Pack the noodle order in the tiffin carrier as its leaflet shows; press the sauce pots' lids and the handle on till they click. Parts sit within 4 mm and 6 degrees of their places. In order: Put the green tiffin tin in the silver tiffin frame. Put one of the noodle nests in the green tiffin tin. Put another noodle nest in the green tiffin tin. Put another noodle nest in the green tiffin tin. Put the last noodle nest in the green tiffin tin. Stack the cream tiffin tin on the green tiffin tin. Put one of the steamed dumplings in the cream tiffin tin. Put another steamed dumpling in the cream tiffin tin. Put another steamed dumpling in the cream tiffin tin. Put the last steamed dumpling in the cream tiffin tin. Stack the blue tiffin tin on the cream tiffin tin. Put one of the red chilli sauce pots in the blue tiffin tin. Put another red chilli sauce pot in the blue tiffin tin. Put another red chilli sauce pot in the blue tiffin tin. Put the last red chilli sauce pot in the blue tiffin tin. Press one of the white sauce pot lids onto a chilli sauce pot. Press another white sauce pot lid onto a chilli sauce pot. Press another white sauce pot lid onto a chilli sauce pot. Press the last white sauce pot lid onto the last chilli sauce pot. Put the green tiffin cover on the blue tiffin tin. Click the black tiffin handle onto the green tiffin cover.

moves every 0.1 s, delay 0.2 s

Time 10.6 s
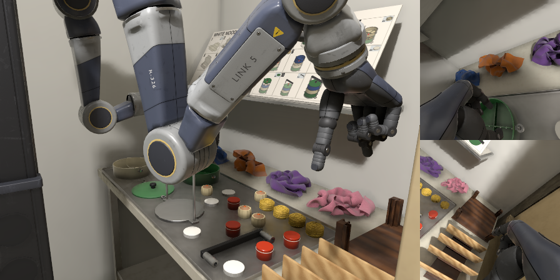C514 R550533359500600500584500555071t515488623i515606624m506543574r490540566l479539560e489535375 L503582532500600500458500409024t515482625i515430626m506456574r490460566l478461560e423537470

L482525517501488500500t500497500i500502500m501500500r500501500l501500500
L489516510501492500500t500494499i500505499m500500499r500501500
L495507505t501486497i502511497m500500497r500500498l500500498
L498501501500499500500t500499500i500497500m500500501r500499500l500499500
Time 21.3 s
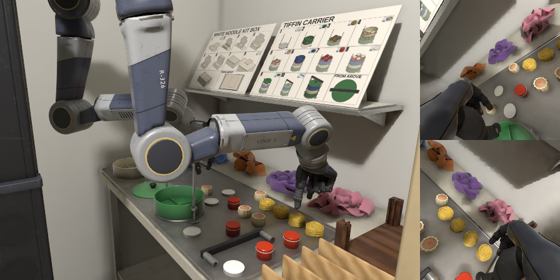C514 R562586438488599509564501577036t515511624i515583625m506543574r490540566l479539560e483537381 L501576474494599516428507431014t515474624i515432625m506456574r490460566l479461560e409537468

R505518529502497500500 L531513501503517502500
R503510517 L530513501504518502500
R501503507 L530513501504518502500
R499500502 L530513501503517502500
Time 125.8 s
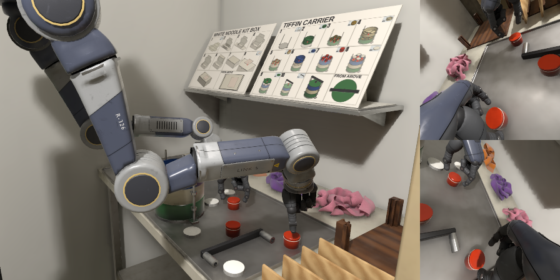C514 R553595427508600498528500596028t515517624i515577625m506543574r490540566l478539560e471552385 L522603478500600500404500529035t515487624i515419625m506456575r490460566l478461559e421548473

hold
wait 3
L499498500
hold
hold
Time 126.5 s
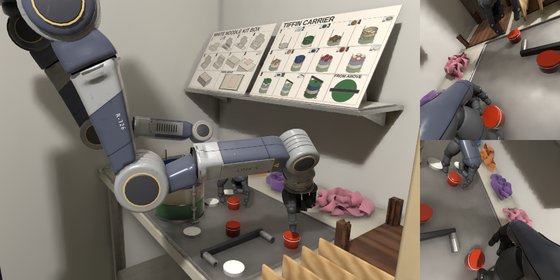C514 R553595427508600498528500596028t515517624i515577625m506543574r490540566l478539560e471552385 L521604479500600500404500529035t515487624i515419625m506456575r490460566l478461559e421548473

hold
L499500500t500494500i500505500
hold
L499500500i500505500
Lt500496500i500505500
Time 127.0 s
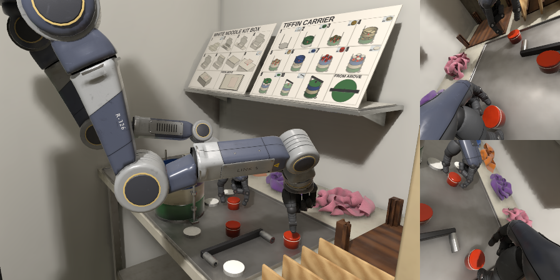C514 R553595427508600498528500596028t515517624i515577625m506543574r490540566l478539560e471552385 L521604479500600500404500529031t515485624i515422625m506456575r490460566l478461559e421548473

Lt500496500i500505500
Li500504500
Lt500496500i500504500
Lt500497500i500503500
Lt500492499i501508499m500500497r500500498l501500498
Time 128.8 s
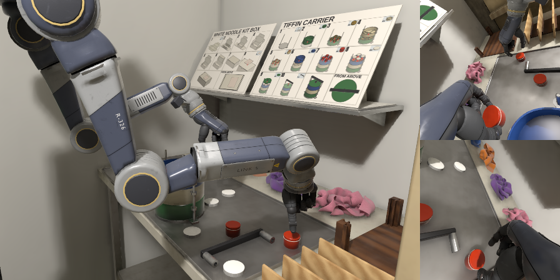C514 R553595427508600498528500596028t515517624i515577625m506543574r490540566l478539560e471552385 L505566480500600500403500524020t515478624i516429626m507456564r490459557l478459552e414551473

L460504505500498501500i501515496r499499499l500499499
L460512505
L469511504500499501500
L481507503
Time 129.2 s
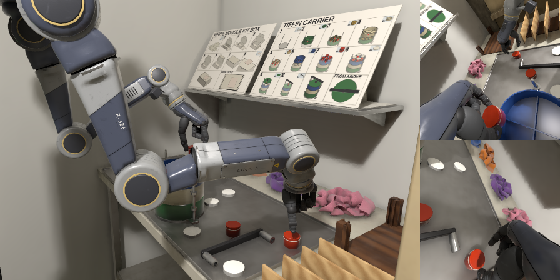C514 R553594427508600498528500596028t515517624i515577625m506543574r490540566l478539560e471552385 L489563482500600500402500521021t516478624i515429625m506455563r490458556l478459551e405554471

L491504501
hold
hold
hold
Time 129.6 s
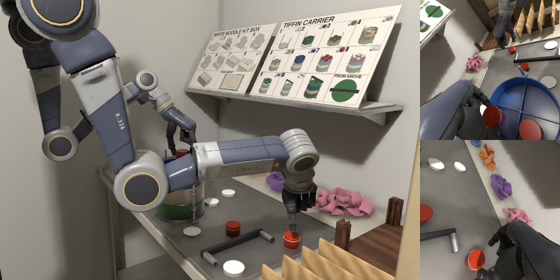C514 R553595427508600498528500596028t515517624i515577625m506543574r490540566l478539560e471552385 L482566483500600500402500520021t516478624i515430625m506455563r490458556l478458551e396556467

R499504500t500496500i500504500 L499506500
R498510500 L500513499
R498516500 L500520499
R499519499 L500525499
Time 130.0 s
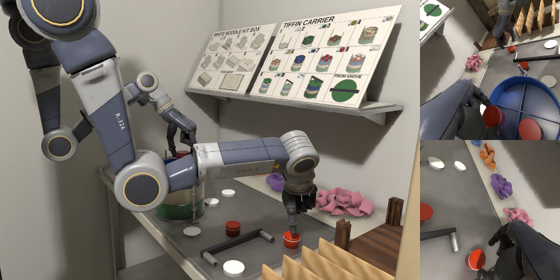C514 R553596427508600498528500596031t515515624i515579625m506543575r490540566l478539560e471552385 L482569483500600500402500520021t516478624i515430625m506455563r490458556l478458551e396556467

R499516499 L499520500
R499511500 L498512500
R499505500 Lt500485497r500499500
L499501500
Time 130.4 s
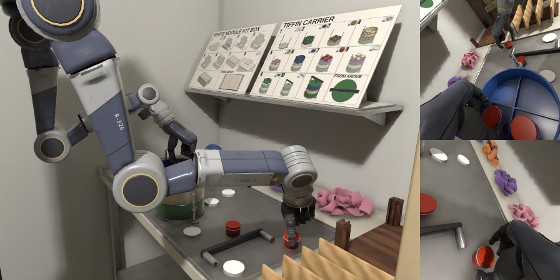C514 R553603427508600498528500596034t515513624i515581625m506543575r490540566l478539560e470552384 L482578483499600500402499520021t516478624i515430625m506455563r490458556l478458551e392556465

hold
hold
Rt500505500i500496500 Lt500488498i502511498
R499500500t500506500i500495500 Lt500496499i500504499
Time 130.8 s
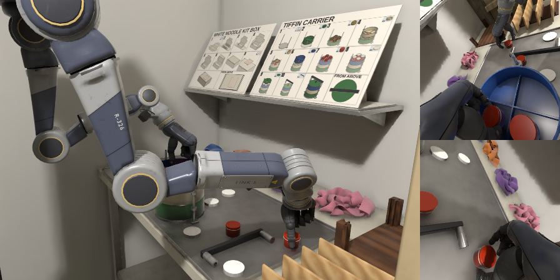C514 R553604427508600498528500596034t515513624i515581625m506543575r490540566l478539560e470552384 L482578483500600500402500520021t515478625i515430625m506455563r490457556l478458551e391556465

Ri500495500 Lt500501500i500499500
R499500500t500504500i500495500 Lt501502500i500498500
Rt500503500i500495500 Lt500503500i500497500
Rt500503500i500495500 L499499500t500504500i500496500
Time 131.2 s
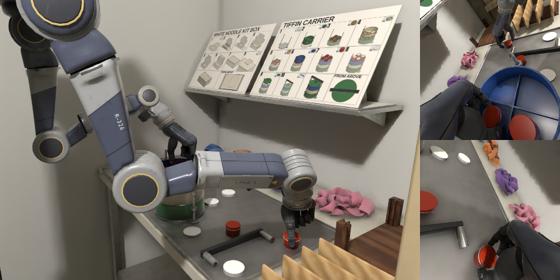C514 R553605427508600498528500596026t515519624i515576625m506543575r490540566l478539560e470552384 L482578483500600500402500520023t515480625i515428625m506455563r490457556l478458551e391556465

Rt500503500i500495500 L499493500i500496500m500501505r500502503l500502504
Rt500501500i500498500 L499486500m500502507r500503504l500501503
Rt501507499i501493499m500500498r500500498l501501499 L498474501m500501507r500502506l501502506
Rt501512497i501488497m500500497r500500497l501500497 L496465503m500500506l501501504
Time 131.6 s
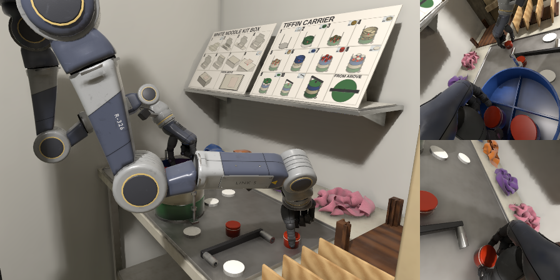C514 R553605427508600498528500596022t515520624i515572626m506543574r490540566l478539560e470552384 L482576483500600500402500520029t515484625i515423625m506456566r490458558l478460553e392556465

R497494501t501514497i501486497m500500497r500500497l501500497 L491465511l500500503
R494488503t501515497i502485497m500500497r500500497l501500497 L485472519r500500502l500500502
R487480508i502486497m500500497r500500497 L480489524m500500501r500500502
R478473514500499500500m500500497r500500497l500500498 L478508526r500500502
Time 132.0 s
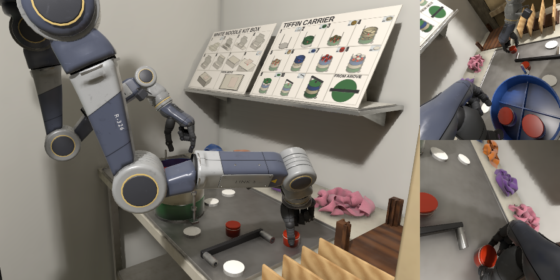C514 R553603427508600498528500596020t515522624i515571625m506543571r490540563l479539557e470552384 L480563487500600500402500520029t515484625i515423625m506457573r490460563l478460557e397556468

R471469520m500500497r500500497l500500498 L481527523r500500502l501500501
R467469523500499500500 L484541519
R465470524500498500500m500500497r500501497l500501498 L486545516
R464470524500498500500 L488541514
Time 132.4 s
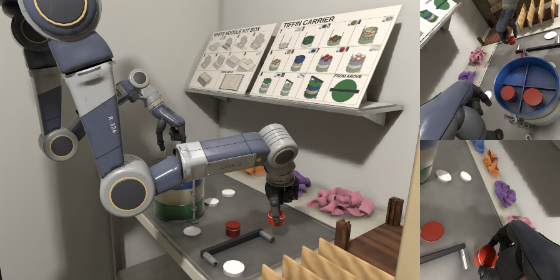C514 R543591434508600498527500596020t515522624i515571625m506543567r490540559l479539554e465554384 L471569497500600500402500520029t515484625i515423625m506457574r490460566l479461559e395556467

R465470523m500500497l500501498 L491530510
R465470524500499501500 L495519506
R465470524500498501500m500501498r499501499l500501499 L497509503
R465470524500498500500
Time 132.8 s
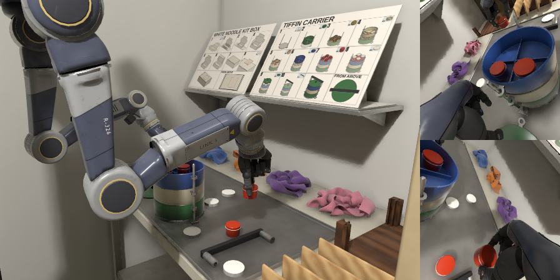C514 R527578445509600498525500597020t515522624i515571625m506543564r490541557l479540552e459555383 L467585503500600500402500520029t515484625i515423625m506457574r490460566l479461559e388556463

R465470523
R465472523500498500500m500501500r500502499l500501500
R464481524
R464492525
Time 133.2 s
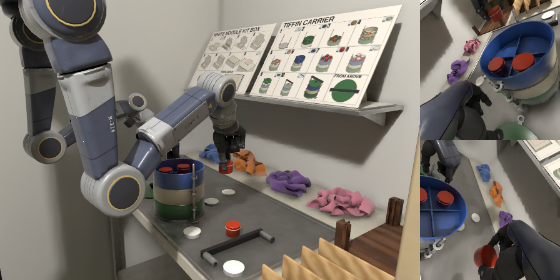C514 R511565456509600498523500597020t515522624i515571625m506544563r490542556l478541551e458555384 L467587504500600500402500520029t515484625i515423625m506457574r490460566l479461559e388556462

R465504524500499501500
R467512522501498501500
R475513516
R484509509
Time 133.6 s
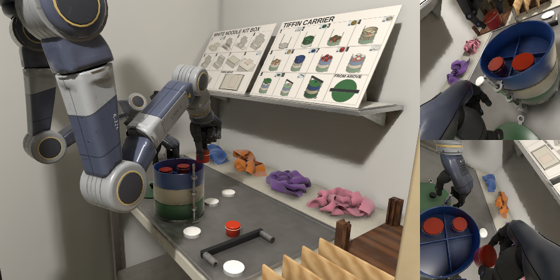C514 R496563467508600498521500598021t515522624i515571625m506545563r490543556l478542551e458555387 L467587504500600500402500520029t515484625i515423625m506457574r490460566l479461559e388556462

R492504503
hold
hold
hold
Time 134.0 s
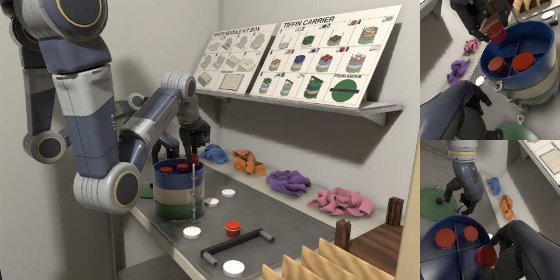C514 R490567471508600498520500598021t515522624i515571625m506545563r490543556l478542551e456555385 L467587504500600500402500520029t515484625i515423625m506457574r490460566l479461559e388556462

hold
R500499499 L500499499
R501499498
L500500498
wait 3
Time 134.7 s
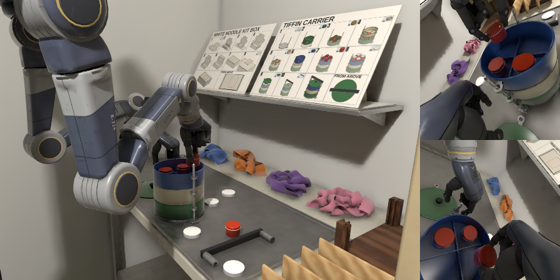C514 R490567470508600499520500598021t515522624i515571625m506545563r490543556l478542551e456555385 L467587503500600500402500520029t515484625i515423625m506457574r490460566l479461559e388556462

R499506500
R499513500
R499521499
R499524499
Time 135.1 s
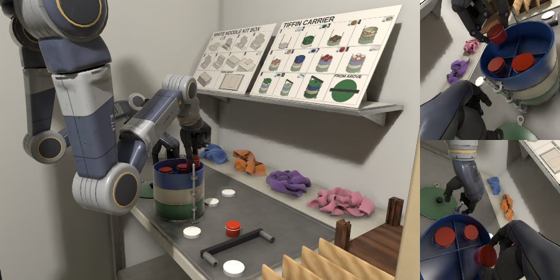C514 R490570471508600498520500598021t515522624i515571625m506545563r490543556l478542551e455555384 L467587503500600500402500520029t515484625i515423625m506457574r490460566l479461559e388556462

R499519499
R499511499
R500505499
hold
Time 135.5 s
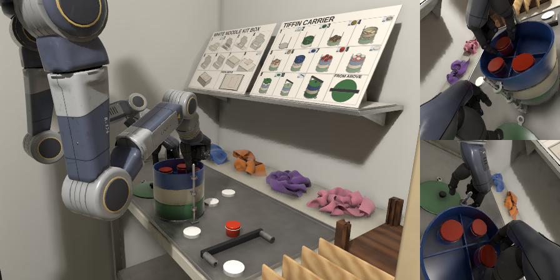C514 R490578471508600498520500598021t515522624i515571625m506545563r490543556l478542551e453556381 L467587503500600500402500520029t515484625i515423625m506457574r490460566l479461559e388556462

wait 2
Rt500507499i501493499 Lt500503500i500496500
Rt500501500i500499500
R499500499t500499500i500501500
Rt500497500i500503500
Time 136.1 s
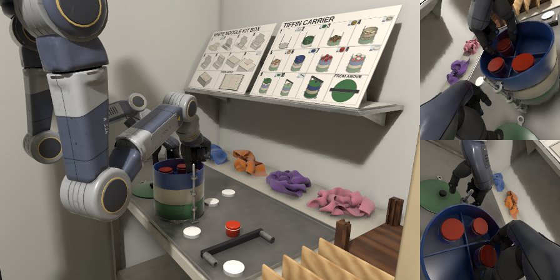C514 R490578471508600499520500598022t515521624i515571625m506545563r490543556l478542551e452556381 L467587503500600500402500520032t515486625i515421625m506457574r490460566l479461559e388556462

Rt500496500i500503500
Ri500503500
Ri500503500m500499504r500499502l500499501
Rm500498507r500498506l501498505
Rm500498508r500499505l500499503
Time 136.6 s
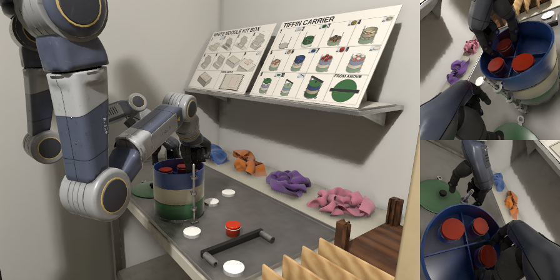C514 R490579471508600499520500598028t515517624i515575626m506545563r490543556l478542551e452556381 L467587503500600500402500520034t515487625i515419625m506457574r490460566l479461559e388556462

Rm500500506r500499503l501499505
Rm500501504r500498504l500500503
Rl500500502
Rr500499503l500500502
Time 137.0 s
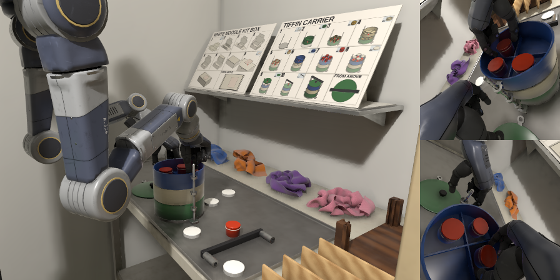C514 R490579471508600499520500598028t515517624i515577626m506543571r490541561l478540555e452556381 L467587503500600500402500520034t515487625i515419625m506457574r490460566l479461559e388556462

Rm500500501
R499496500r500501501 L503499499
R499490500r500501501l501499501 L509499498499500500500
R500480499 L521500495
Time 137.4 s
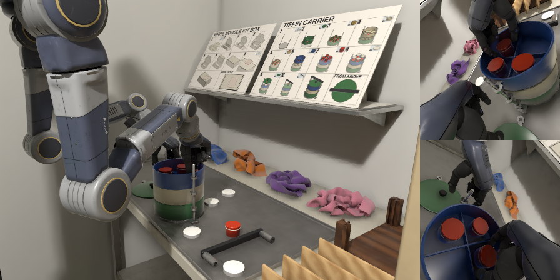C514 R490579471508600499520500598029t515517624i515577626m506544574r490539565l478540558e452556381 L467587503500600500402500520034t515487625i515419625m506457574r490460566l479461559e388556462

R501469497 L535499493498501500500
R505465491500502500500 L544499491497501501500
R511468482500506500500 L548499491497501501500
R517477471500510501500 L549499490497501500500
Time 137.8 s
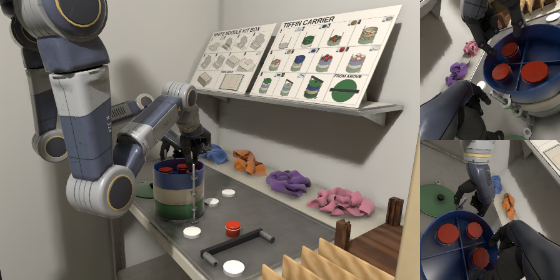C514 R490570470508600499520499598029t515517624i515577626m506544574r490540566l479539559e455556384 L476587502499600498402500521034t515487625i515419625m506457574r490460566l479461559e393556466

R522486462500513502500 L550499489497501500500
R525498459500514502500 L549499489497501500500e540486511
R525510459501514501500 L549499489496501500500
R524518460501515501500 L542500484496501500500
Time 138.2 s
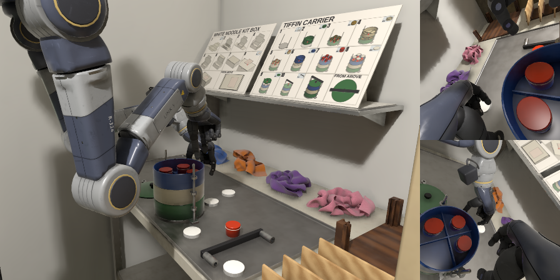C514 R498560459507600498534499594029t515517624i515577626m506544574r490540566l479539559e455556383 L498587498497600493403499523034t515487625i515419625m506457574r490460566l479461559e409553475

R524522460500515501500 L531501476497501500500
R524524460500514501500 L519504466497501500500
R523524461501514501500 L507505457497501500500
R523524461501515501500 L499506451497501500500
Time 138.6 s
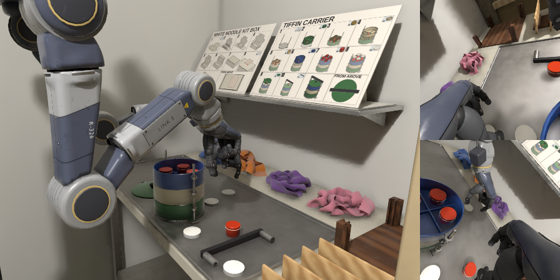C514 R509567441504600498554499584029t515517624i515577626m506544574r490540566l479539559e446556375 L517587490495599487403499525034t515487625i515419625m506457574r490460566l479461559e424546477

R523524460500515501500 L497507450496501500500
R523524462500514501500 L497508450496501500500
R522523464501514501500 L498507450496501500500
R518518470501512500500 L498507452497501501500
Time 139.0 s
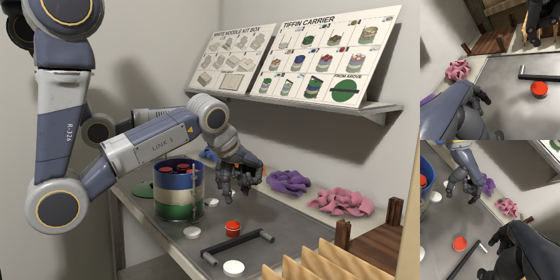C514 R520578423501600499572500570029t515517624i515577626m506544574r490540566l479539559e438556372 L519590469494598482404499526034t515487625i515419625m506457574r490460566l479461559e422548472

R512511480500508500500 L497507454497501501500
R506506489 L497505462497501500500
L498503475498501500500
R499499500500501499500 L498501486
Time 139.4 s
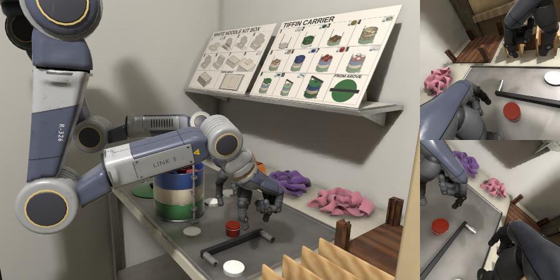C514 R528586410499600500583500556029t515517624i515577626m506544574r490540566l479539559e437555373 L518594447493597477404499528034t515487625i515419625m506457574r490460566l479461559e420549466

L498500495499500500500
hold
hold
hold
